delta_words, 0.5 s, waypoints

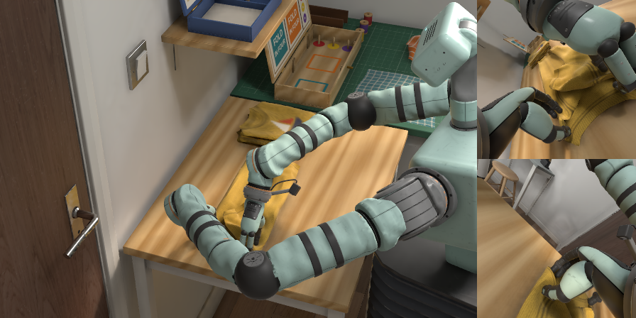R 16 1249 1283, 0 100 0, -43 0 -90, 25, tips 13 20 105, 18 58 105, 3 58 105. L -90 1249 1321, 0 100 0, -26 0 -96, 26, tips 13 -20 105, 18 -58 106, 3 -59 105. Base. Camera 1268, -1 61 79, 100 1 0

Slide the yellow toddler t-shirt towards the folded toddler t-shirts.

R down 5 tipaway 0 close 1t500500499i500500500m500500500 L down 3 tipaway 0 close 1t499500500i500500500m500500501 B500500500
